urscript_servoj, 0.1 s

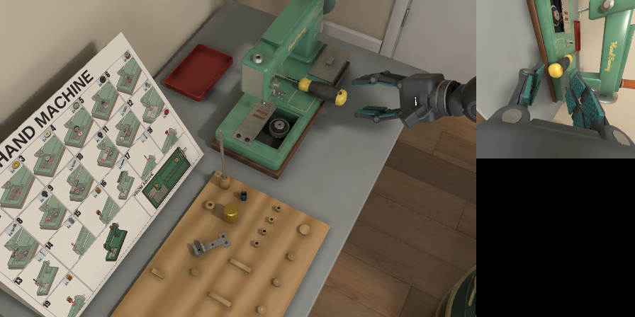R joints 143 -11 20 133 47 54 102, 683 -106 98, 81 -28 -52, 32 -53 78, 51. Torso joints 530. Base. Camera 727 605 840, 17 -54 -82, -96 -29 -1
servoj([2.5006, -0.1852, 0.3458, 2.3149, 0.8187, 0.9453, 1.7888])
rq_move(138)
set_torso([0.530])
set_base([0.000, 0.000, 0.0000])

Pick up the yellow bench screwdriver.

servoj([2.3745, -0.2194, 0.3390, 2.3205, 0.7315, 1.2733, 1.7066])
set_base([0.000, 0.000, -0.0002])
